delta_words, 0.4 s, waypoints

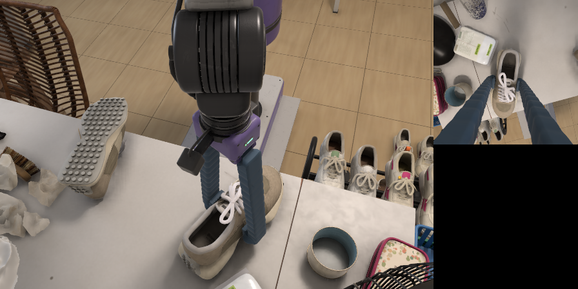R -12 635 278, 0 100 0, -73 0 68, 80. Camera 695, -6 81 58, 100 7 0

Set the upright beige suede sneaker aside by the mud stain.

R left 1 down 9 tipaway 0 close 8
